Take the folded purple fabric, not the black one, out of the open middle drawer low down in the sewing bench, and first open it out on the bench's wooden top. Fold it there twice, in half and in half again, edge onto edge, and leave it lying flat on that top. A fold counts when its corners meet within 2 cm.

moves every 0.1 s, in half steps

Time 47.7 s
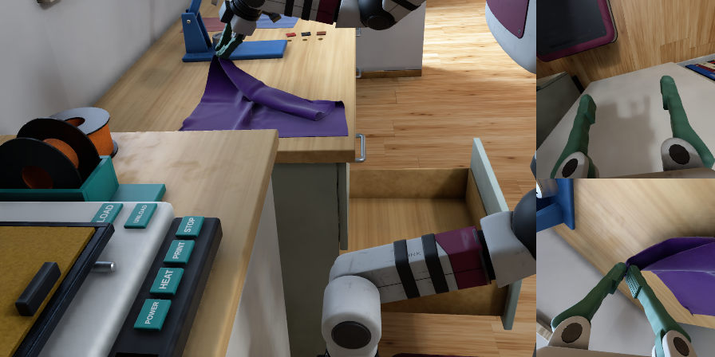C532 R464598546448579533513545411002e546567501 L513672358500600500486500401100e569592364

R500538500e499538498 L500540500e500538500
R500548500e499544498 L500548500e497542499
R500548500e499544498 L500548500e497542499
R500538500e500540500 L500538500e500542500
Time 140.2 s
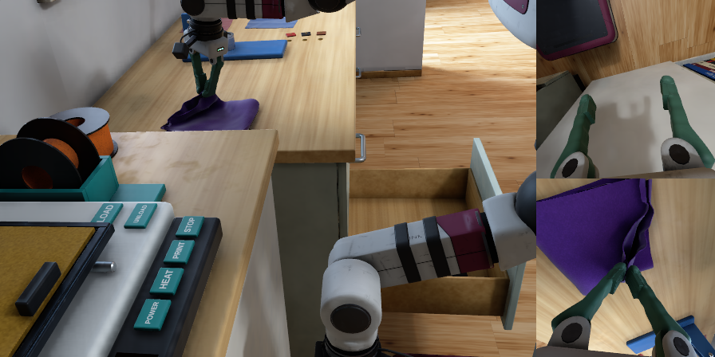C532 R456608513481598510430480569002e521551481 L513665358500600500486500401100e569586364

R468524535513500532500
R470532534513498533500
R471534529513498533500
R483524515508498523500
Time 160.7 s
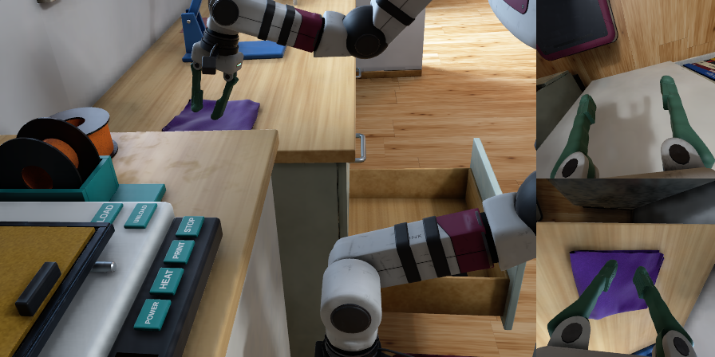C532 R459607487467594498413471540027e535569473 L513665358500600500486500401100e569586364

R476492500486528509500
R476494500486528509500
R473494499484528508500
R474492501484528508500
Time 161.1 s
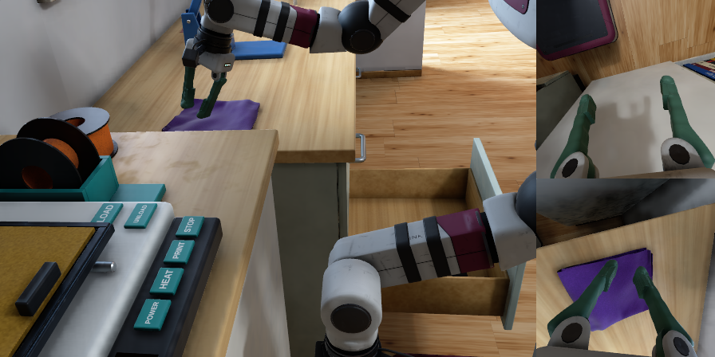C532 R454605487461592495426472561027e533567474 L513665358500600500486500401100e569586364

R474492501486528509500
R476494500486526509500
R474494501484526508500
R474496501484528508500
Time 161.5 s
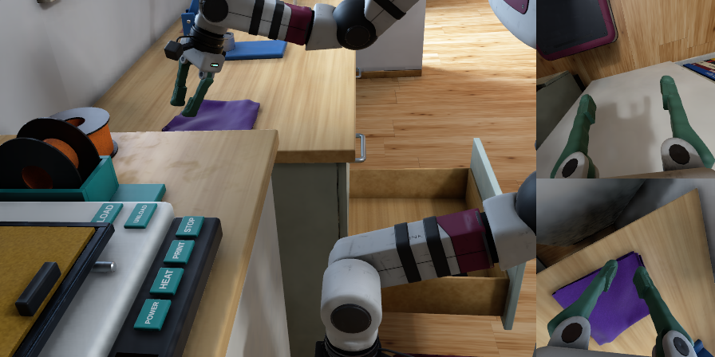C532 R448604488455589493442477578027e531566474 L513665358500600500486500401100e569586364

R472502502485530507500
R471512500485530507500
R470514501485528509500
R470514501485526511500
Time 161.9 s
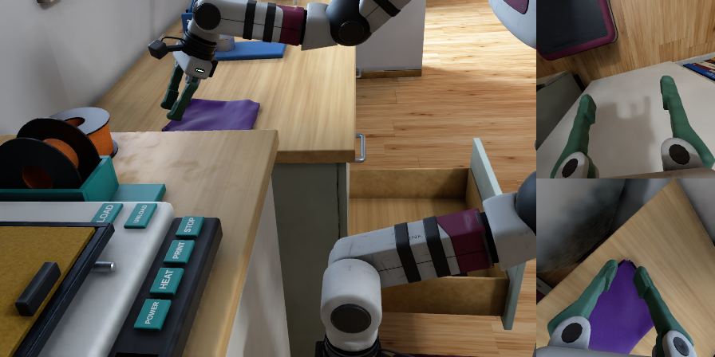C532 R441606488448585494462484591027e529564473 L513665358500600500486500401100e569586364

R471514500486524509500
R474514501488520508500
R483514501494512505500
R493514499
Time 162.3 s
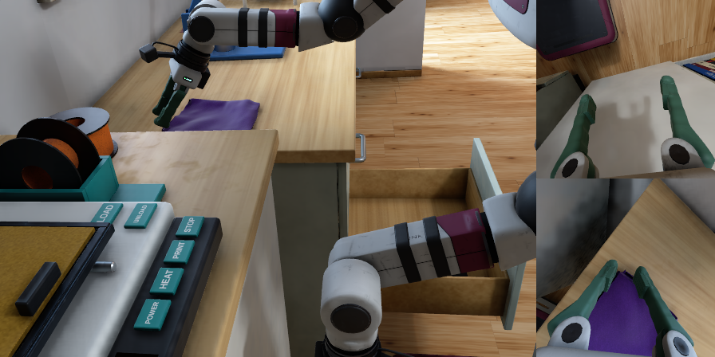C532 R436609488443582494477491597027e526561472 L513665358500600500486500401100e569586364

hold
R500502500
hold
hold
R507514501502502499500
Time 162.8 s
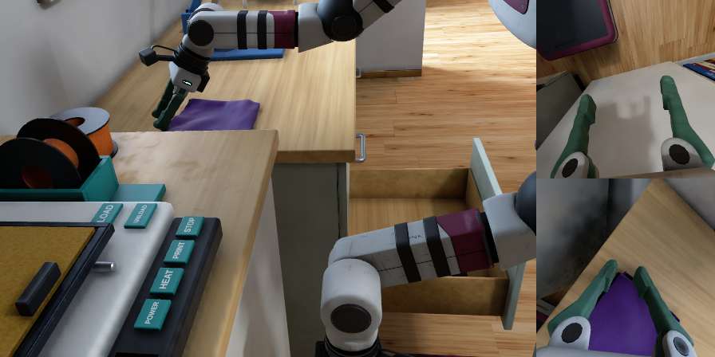C532 R436610488443582495477490597027e525561472 L513665358500600500486500401100e569586364

R512528501501502497500
R504528500
R494520501499498503500
R489514501
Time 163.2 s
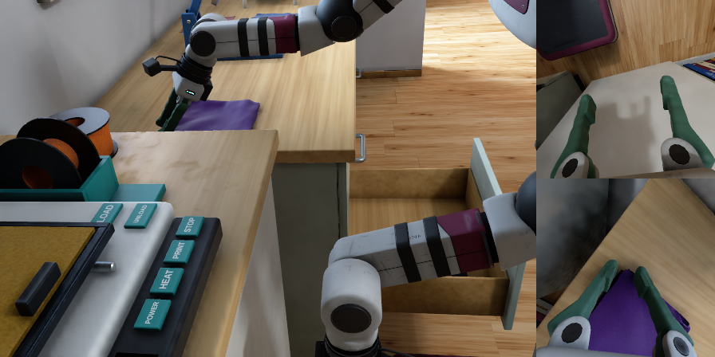C532 R436616488443582495477490597027e525561471 L513665358500600500486500401100e569586364

R492510502
R494506501
R498502501
hold
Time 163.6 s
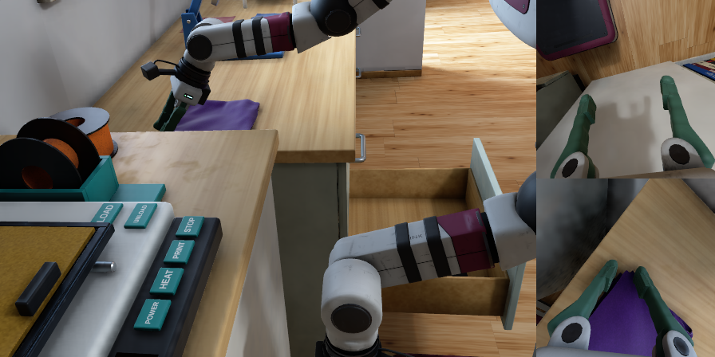C532 R435617488443582495477490597027e523558471 L513665358500600500486500401100e569586364

hold
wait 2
R499502503503502501492
R500502504
R500502504503500501500
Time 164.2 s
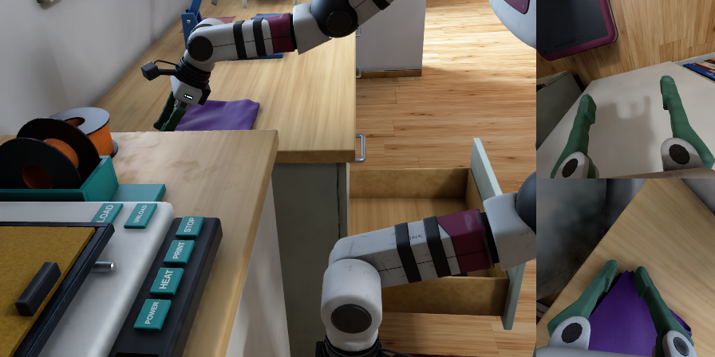C532 R435617489442581496478489597027e523559470 L513665358500600500486500401100e569586364

R498502505
hold
hold
hold
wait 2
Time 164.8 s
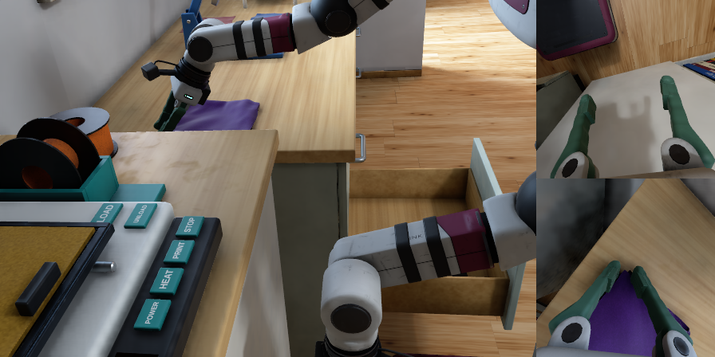C532 R435617490442581497478488597019e523558470 L513665358500600500486500401100e569586364

R499500503495500498496
R499500503487500495500
R499500503482500495500
R499500503482500495500
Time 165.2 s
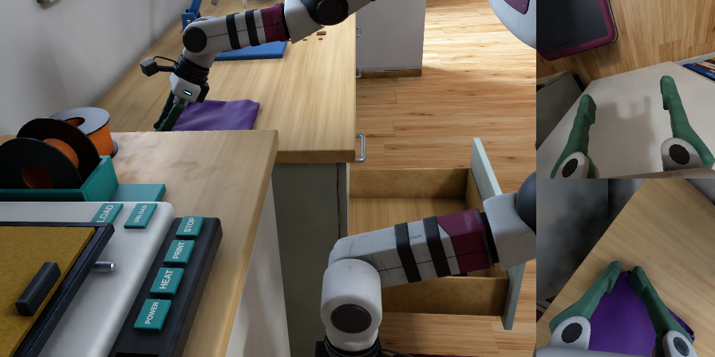C532 R434617490444582489478498597015e520554472 L513665358500600500486500401100e569586364

R501500502487500495500e465442505
R503498501490500498500e467440500
R503498501
hold
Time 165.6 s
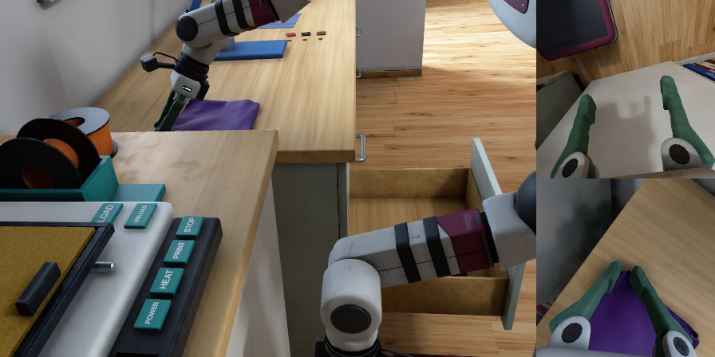C532 R435617490445582484478504597015e514543473 L513665358500600500486500401100e569586364

hold
hold
R502500499500500500515
hold
R500500500
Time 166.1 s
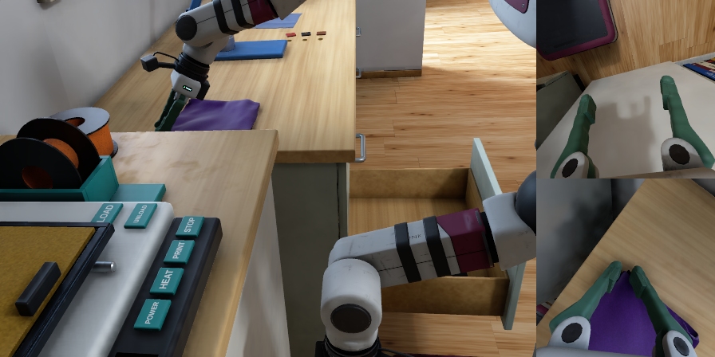C532 R435616490445582484478504597015e513541473 L513665358500600500486500401100e569586364

hold
hold
hold
R500500500
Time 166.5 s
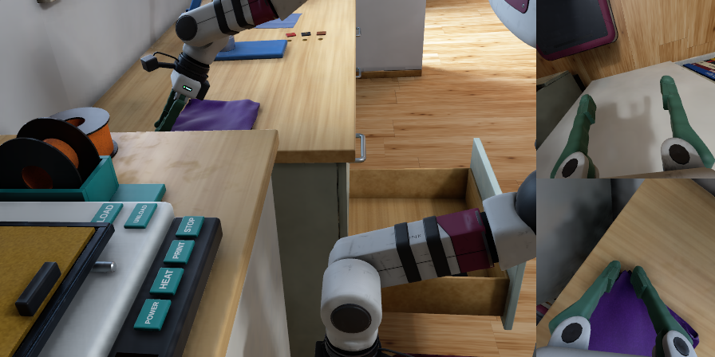C532 R435616490445582484478504597022e513542473 L513665358500600500486500401100e569586364

hold
hold
hold
R499500498
R496498495502498499500
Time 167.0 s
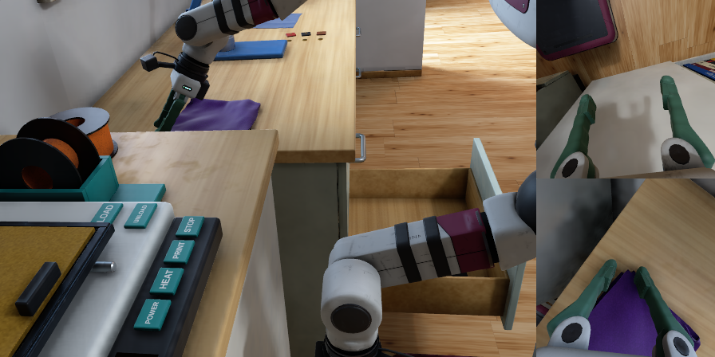C532 R435616490445582484478504597030e513542473 L513665358500600500486500401100e569586364

R494496492504494500500e513532500
R496494491506494499500e525546502
R498488492509496500500
R501482493510498502500
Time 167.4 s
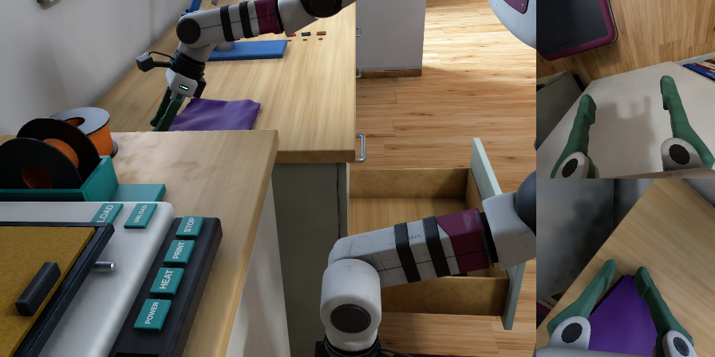C532 R434614488446583487474499597030e518551473 L513665358500600500486500401100e569586364

R506480495510500502500
R510478498510504502500
R509480500508504503500
R506488499503502503500
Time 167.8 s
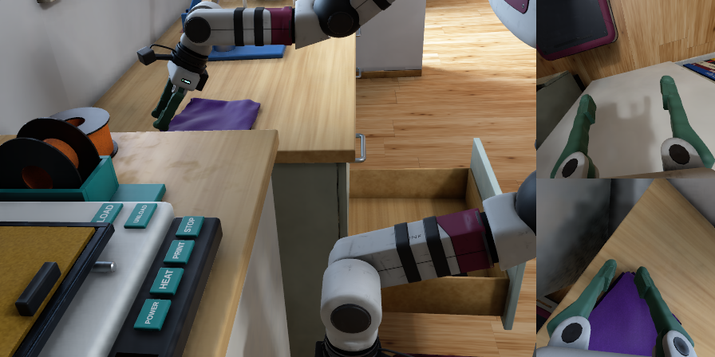C532 R436610488444583493476492597030e524559472 L513665358500600500486500401100e569586364

hold
R500500500
R500500500
hold
hold
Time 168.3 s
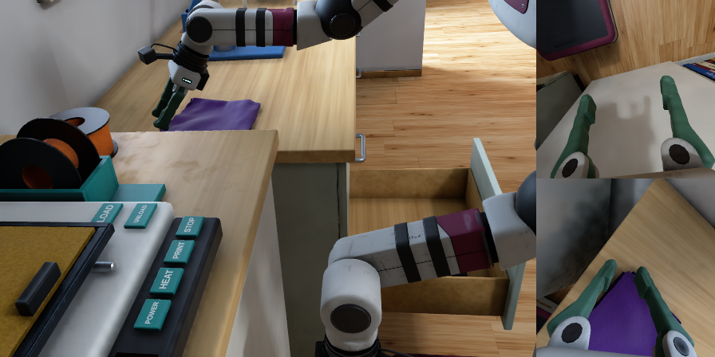C532 R436610488444583493476492597030e525560472 L513665358500600500486500401100e569586364

R511498506509490496500
R523496511516478492500
R527494512513472490500
R529494511509470487500
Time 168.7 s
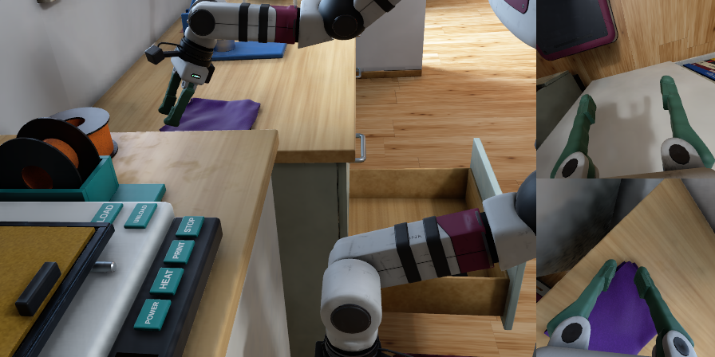C532 R441609490451587492460485590030e526561474 L513665358500600500486500401100e569586364

R527494512509470487500
R527496510509470487500
R527494510509470487500
R527494512510470489500
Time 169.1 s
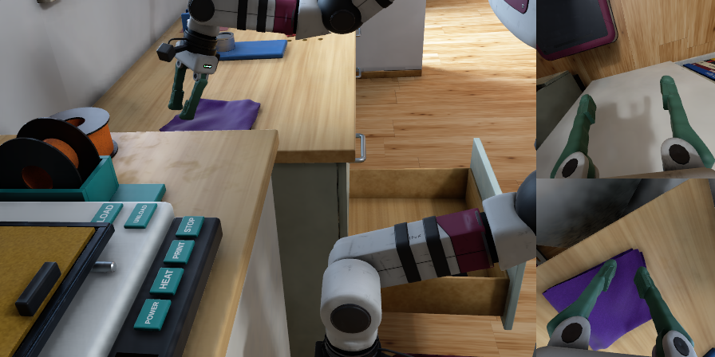C532 R447607492461591489439484577030e526560477 L513665358500600500486500401100e569586364

R527494512510470489500
R530496512512470488500
R527496512512470488500
R527496512512470488500
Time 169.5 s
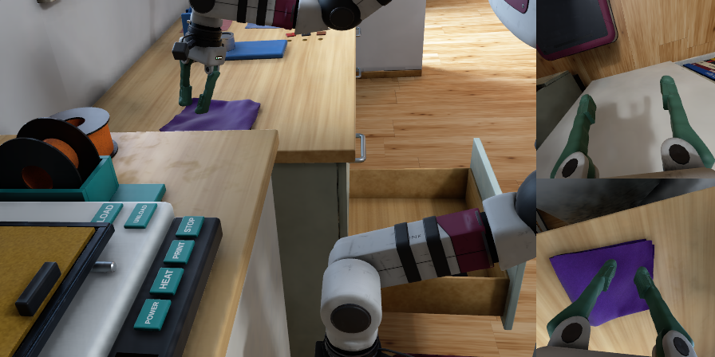C532 R452607494471595489423484562030e526559479 L513665358500600500486500401100e569586364

R527494512512470488500
R530496512512470488500
R532504512512470488500
R534514511511472486500
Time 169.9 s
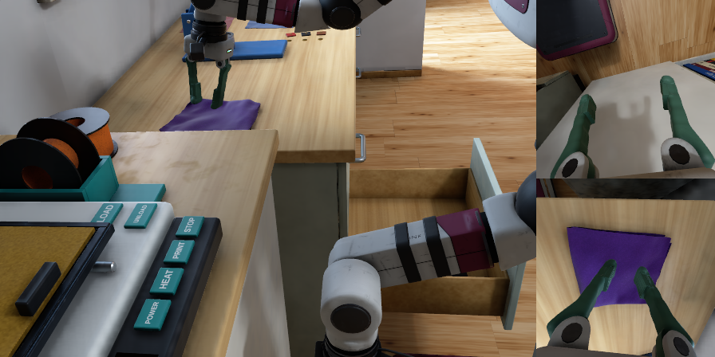C532 R460607497483598493409487539030e527559480 L513665358500600500486500401100e569586364

R533518509511472486500
R533520509511474486500
R534520511509476487500
R531520510508478488500
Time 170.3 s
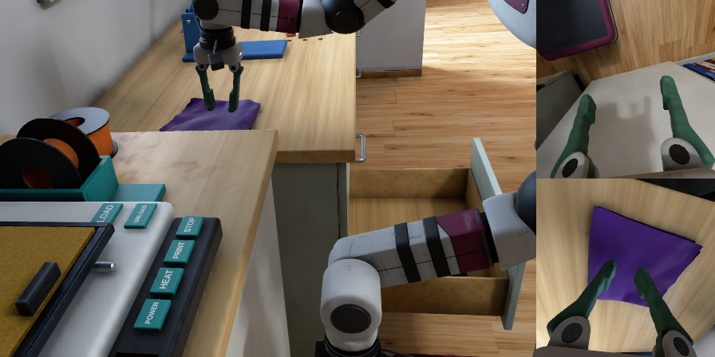C532 R467611499494600498402494519030e528560479 L513665358500600500486500401100e569586364

R520526506506484493500
R507532501504490498500
R500528500503496501500
R497520499501498502500
